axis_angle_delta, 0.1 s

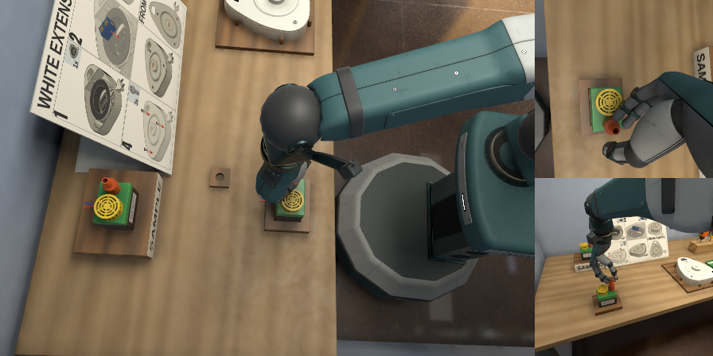R 536 143 136, -40 -45 -80, 52 60 -60, 29, tips 15 25 124, 24 69 126, 6 69 125. Camera 604 366 769, -3 -32 -95, -99 -11 7

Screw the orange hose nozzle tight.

position: -0.1 0.0 0.0; rotation: 0.00 0.00 1.00 27.0; gripper: 2.9; thumb: 0.0 0.1 0.0; index: 0.0 0.0 0.0; middle: 0.0 0.0 0.0
